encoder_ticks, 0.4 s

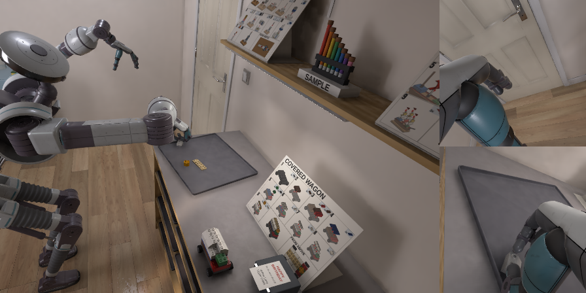R joints 134 24 -104 102 61 -97 120, 787 -24 27, 2 -1 -100, 75 -67 2, 10, tips 24 37 133, 26 80 135, 9 55 93. L joints 134 85 -63 118 83 -94 40, 600 481 329, 0 0 -100, -98 -18 0, 119, tips 21 14 152, 30 -130 154, 6 -130 154. Torso joints 281. Camera 269 -1279 866, 46 71 -53, 87 -47 11
3568,2318,861,3206,2746,947,3416,10,24,37,133,26,80,135,9,55,93,3578,3017,1337,3389,2987,981,2504,119,21,14,152,30,-130,154,6,-130,154,281

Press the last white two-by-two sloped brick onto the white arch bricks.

3565,2318,860,3205,2743,949,3416,10,24,37,133,26,79,135,9,55,93,3578,3017,1337,3389,2987,981,2504,119,21,14,152,30,-130,154,6,-130,154,281
